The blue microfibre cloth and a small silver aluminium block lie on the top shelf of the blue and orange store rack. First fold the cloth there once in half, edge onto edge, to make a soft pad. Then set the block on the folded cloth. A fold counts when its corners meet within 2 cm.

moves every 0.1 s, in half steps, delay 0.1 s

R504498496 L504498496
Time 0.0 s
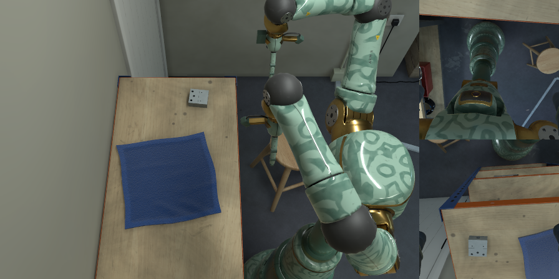C561 R543714430500600500500500400083t500451596i500549597e601687448 L537701366500600500500500600083t500550596i500451597e563676311

R504498498
R504500502496500502500
R504500510490498506500
R504502518482496510500e514526522 L504500498
R504506524474496516500e520534528
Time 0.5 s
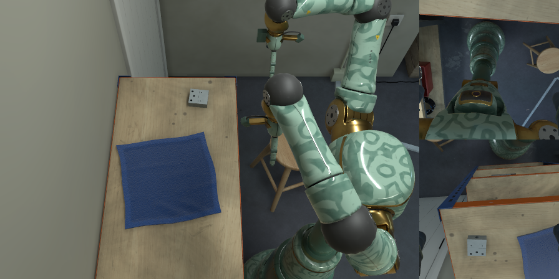C561 R543714432497600494501494400083t500451596i500549597e603691451 L537701366500600500500500600083t500550596i500451597e563676311

R502510528468492520500e520548536
R498514530464488522500e516562542
R492518528458486526500e510574544
R482522522456482530500e502584546
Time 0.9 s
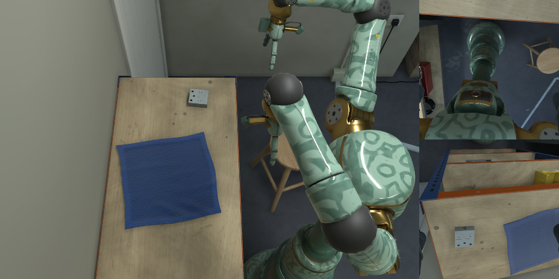C561 R542717438484594469510471405083t500450596i500549597e606703460 L537701366500600500500500600083t500550596i500451597e563677311

R472526512454476534500e488590544
R462528498454470536500e470596540
R450526482456466540500e452594532
R438518464458462540500e432588524
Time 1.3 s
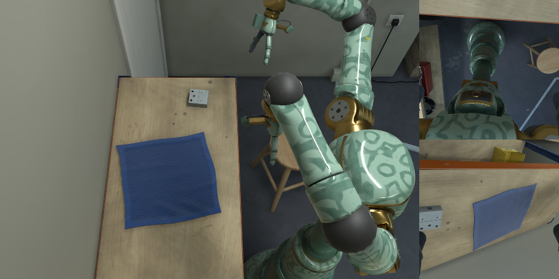C561 R534722440472572436537446424083t500450596i500549597e601723468 L537701366500600500500500600083t500550596i500451597e563677311

R432510442464458540500e414572514
R430510426476456538500e404556498
R436524420496454534500e400534490 Le498498502
R444542424522452528500e404512480 Le498502504
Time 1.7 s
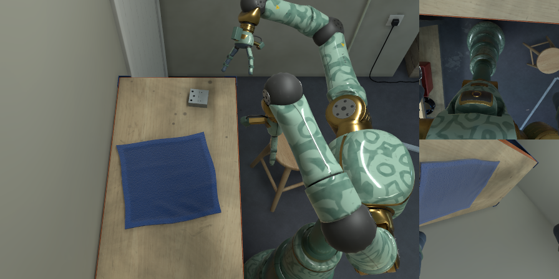C561 R519726427480548414572448454083t500450596i500549597e581735469 L537701366500600500500500600083t500550596i500451597e563676311

R456556434544454524500e408492474 Le498504506
R464560446556454520500e418478470 Le498502506
R470552458560456518500e426466466
R472540470562458516500e436458464
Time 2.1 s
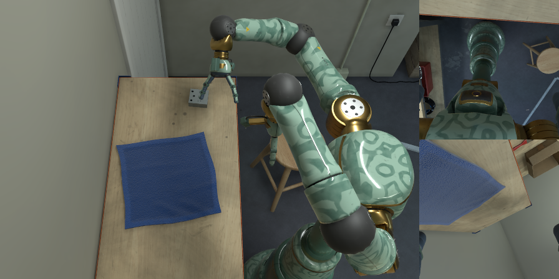C561 R510738414498571430592474471083t500450596i500549597e564731463 L537701366500600500500500600083t500550596i500451597e563676311

R476530480562462516500e444452462
R478518492560466514500e458450464
R482508502554472512500e468450466
R486500506548478508500e476454468
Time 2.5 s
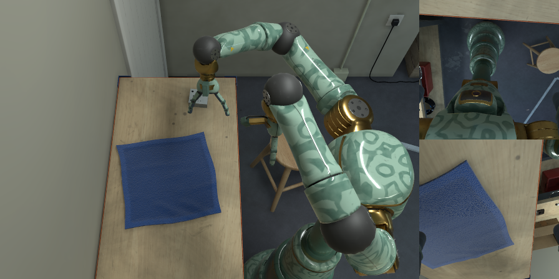C561 R504744412503595468599493490083t500450596i500549597e555721455 L537701366500600500500500600083t500550596i500451597e563676311

R490494510542482506500e482460472
R492492510534486506500e488468478
R496492506524490504500e492478484
R500494502514496502500e492488488
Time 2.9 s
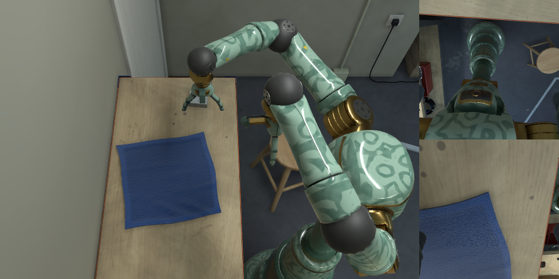C561 R501743415501600496600499502083t500450596i500549597e552714451 L537701366500600500500500600083t500550596i500451597e563676311

R502496500
hold
hold
hold
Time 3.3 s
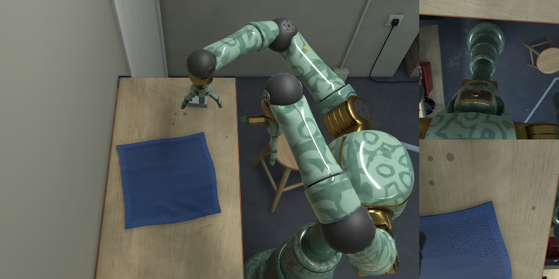C561 R501743416500600500600500503083t500450596i500549597e552713450 L537701366500600500500500600083t500550596i500451597e563676311

hold
hold
R506496494
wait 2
R504498496
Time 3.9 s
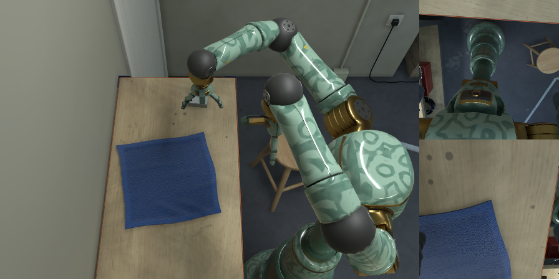C561 R501742415500600500600500503083t500450596i500549597e552713450 L537701366500600500500500600083t500550596i500451597e563676311

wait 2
R504500496500498500500t500508500i500488500 L498506494500492500500t500491500i500512500
R502500496t500512500 L492516492500482500500t500488500
R502502496500498500500t500511499i500490499 L488526488500472500500t500489500i500511500
R500502494500496500500t500509499i500490499 L484532486500466500500t500492499i500510499
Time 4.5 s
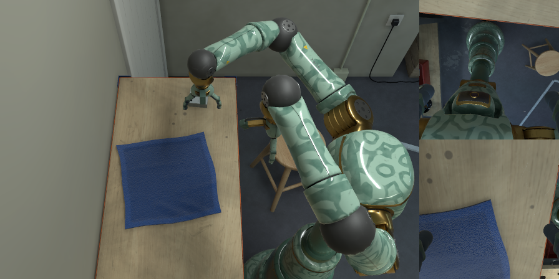C561 R501743415500600500600500504068t500460597i500538597e552713450 L536704366500600500491500600067t500540597i500461597e562677310

R500504494t500507500i500489500 L482534486500462500500t500493500i500511500
R502504496502498502500t500506500i500488500 L482534488500462500500t500494500i500511500
R502504496502496502500t500505500i500488500 L482534488500462502500t500495500i500512500e500502498
R502502496500496500500t500505500i500488500 L482534486500462502500t500494500i500512500e498502498
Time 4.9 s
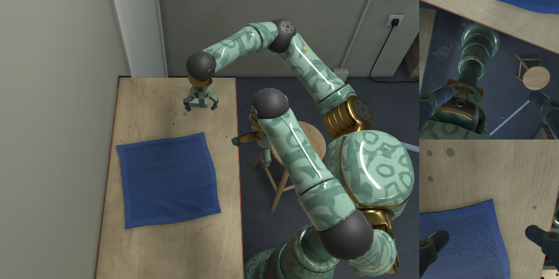C561 R500744415500600500600500506047t500469596i500526597e552714450 L531711364501600500465500593047t500531597i500473597e562677309

R502502494t500507500i500495500 L482534486500462500500t500493500i500505500e488508494
R500502494500498500500t500508500i500495500 L482536486502464500500t500492500i500505500e478512490
R500504494500496500500t500510500 L480536486502464500500t500490500e482512492
R500504496t500509498i500484495 L482534486500462500500t500491498i500517495
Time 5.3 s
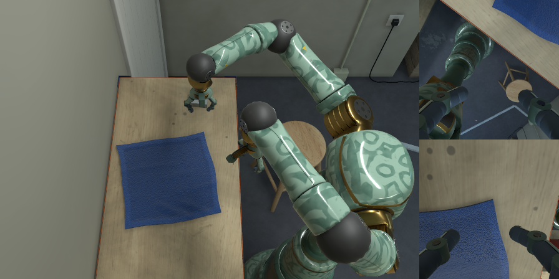C561 R500745414500600500600500508030t500477596i500518597e551714450 L527719361500600500440500580030t500523597i500482597e560679307

R502504496500496500500t500504500i500499500 L482534488500462500500t500496500i500501500
R502502496t500511497i500486495 L484534488500462500500t500499500e484510498
R502502496500496502500t500500501i500506502 L482534488500462500500e478516494
R500502494 L482534486500464502500e480514496
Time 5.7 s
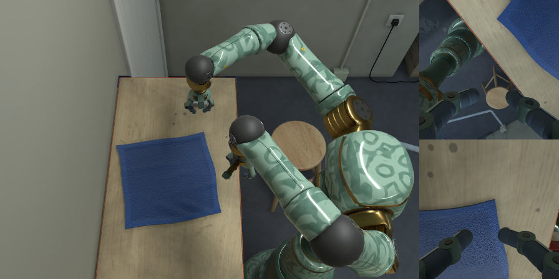C561 R499746414500600500599500511009t500488595i500508594e551715450 L522726359501600500420500560020t500517596i500486597e557681306

R502504494500498500500 L482536486500464502500i500499500e486508502
R502504496502498500500 L482534486500462500500e488506504
R502504496502496500500 L482534488500462500500e482512502
R502502496500496500500 L482534488500462500500e476518498
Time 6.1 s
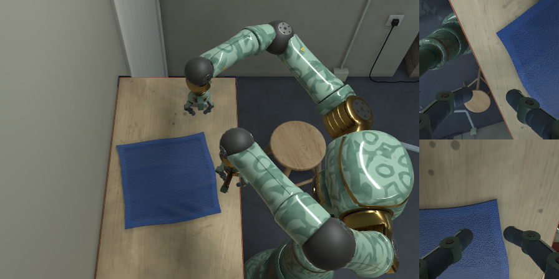C561 R499747414500600500599500513021t500483596i500515597e550715449 L517734357500600500407500536022t500517596i500484597e554682306

R500502496 L482534486500462500500e478518498
R500502494500498500500 L482534486500464500500e478520498
R502504494500496500500 L482534488500464500500e476522496
R502504496500496500500 L482534488500464500500
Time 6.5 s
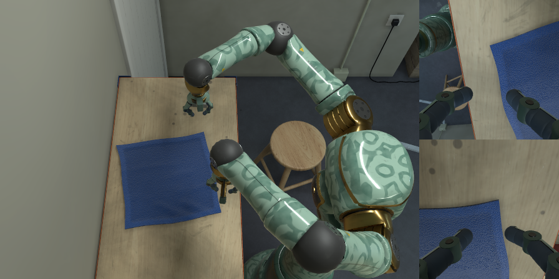C561 R498748413500600500599500515021t500483596i500516597e550715449 L513742355500600500400500510022t500517596i500484597e550686305

R502502496 L486530488500468500500
R502502496500498500500 L490522490500474500500e484514500
L494516492500480502500e484516496
L496512494500486502500e486516496
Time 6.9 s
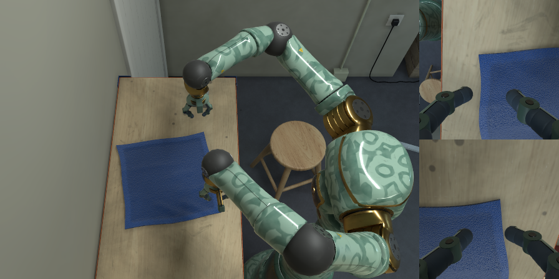C561 R498749413500600500599500517021t500483596i500516597e549716449 L509748353500600500401500487022t500517596i500484597e547689304

hold
hold
L502498498
hold
R504502496 L504502498
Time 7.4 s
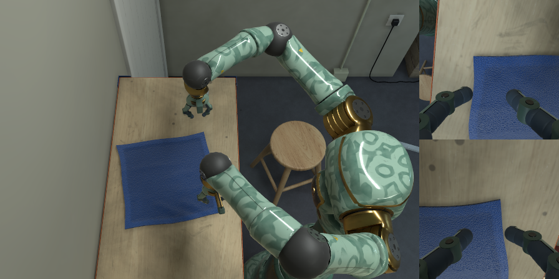C561 R498749413500600500599500517021t500483596i500516597e549716449 L508749353500600500401500483022t500517596i500484597e547690304

R506520486500498500500 L504520506502498500500
R508540476 L504540514
R508554472500498500500 L504556518500498500500
R508560474500498500500 L504562516500498500500
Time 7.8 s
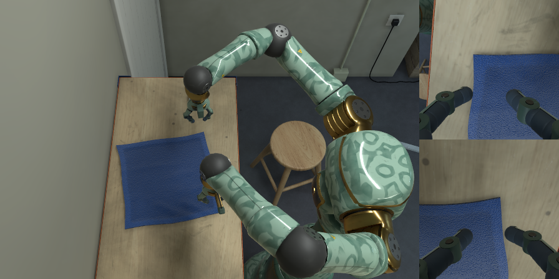C561 R499755410500600500598500518022t500483596i500516597e548718449 L508755355500600500402500482022t500517596i500484597e544692307

R506558482 L504558510
R506550490 L504548504e474532502
R504536494 L504536500e476530498
R504524496 L504524498
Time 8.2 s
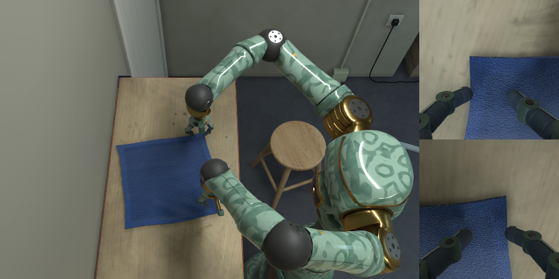C561 R499767407500600500598500519022t500483596i500516597e547722449 L508767357500600500402500481022t500517596i500484597e539697308

hold
R504502498 L504502498
Ri500501500
hold
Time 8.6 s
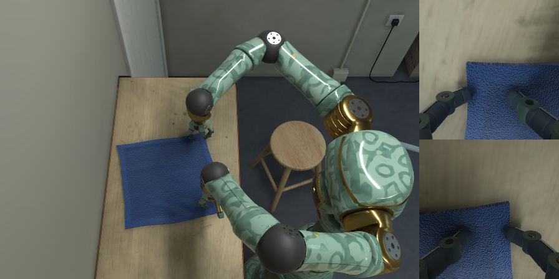C561 R499769407500600500598500519021t500483596i500515596e547723449 L509769357500600500402500481022t500517596i500484597e539698308

hold
Ri500502500 Lt500499500
L504500496
L506498494i500499500
Ri500502501
hold
Lt500500501
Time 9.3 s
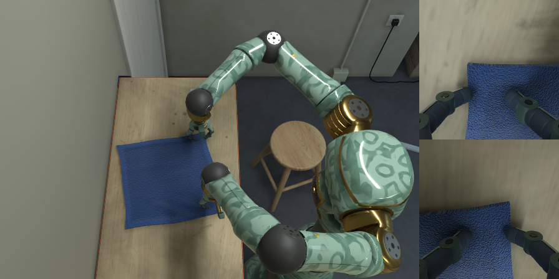C561 R499769407500600500598500519023t500483596i500517597e547723449 L509769357500600500402500481022t500516597i500484597e539698308

hold
R504500498 L504500498i500499501
R504502498 L504504498
L502506498i500501500
R504502498 L502506498
R502504498 Lt500501500
R502504498i500500501 L504506498500500498500
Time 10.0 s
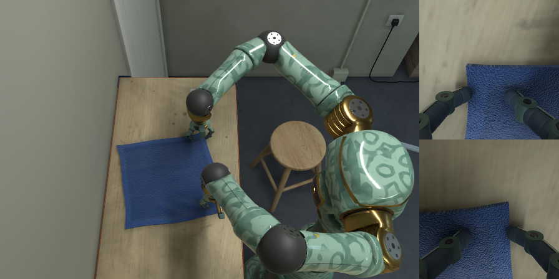C561 R499769407500600500598500519023t500483596i500517597e547723449 L509769357499600500402499481021t500516597i500484597e539698308

Ri500499500 Lt500501500
Rt500500501 Li500499500
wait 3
Rt500505500i500495500 Lt500496500i500504500
hold
